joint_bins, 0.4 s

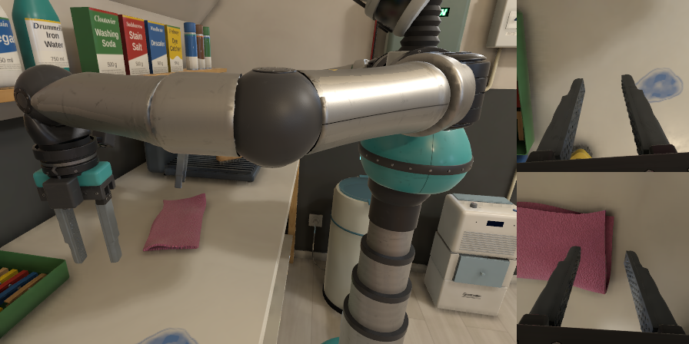R joints 81 22 -85 63 83 -76 -153, 548 -72 69, 13 15 -98, 25 -96 -11, 49. L joints 87 50 -84 65 -90 92 -64, 491 333 120, -2 -5 -100, -98 -20 3, 41. Torso joints 288. Camera 190 658 391, 17 -92 -35, -98 -19 1

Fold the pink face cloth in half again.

111 131 124 132 118 144 131 156 128 128 128 128 128 128 128 131 128
